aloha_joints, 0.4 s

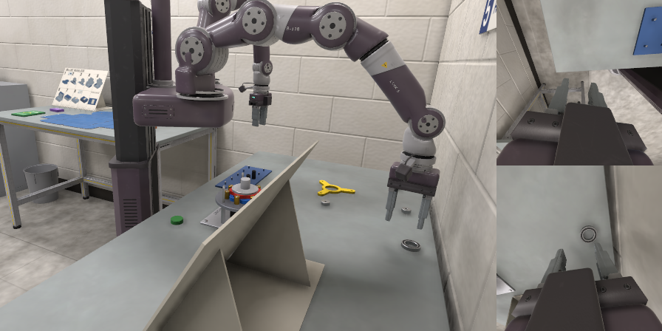R joints 25 66 14 58 0 42 -79, 526 -409 72, -1 0 -100, 80 -60 0, 56. L joints 31 14 41 116 -1 9 -74, 288 324 145, -1 0 -100, -70 -72 1, 40. Torso joints 792. Base. Camera 79 -1060 409, 12 94 -31, 99 -11 4
[0.539, 0.243, 0.721, 2.019, -0.013, 0.163, -1.300, 0.42, 0.441, 1.146, 0.247, 1.013, -0.001, 0.739, -1.373, 0.60, 0.792, 0.000, 0.000, 0.000]

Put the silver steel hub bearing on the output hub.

[0.538, 0.244, 0.721, 2.019, -0.016, 0.164, -1.296, 0.42, 0.437, 1.210, 0.214, 0.940, -0.001, 0.769, -1.473, 0.60, 0.792, 0.000, 0.000, 0.000]
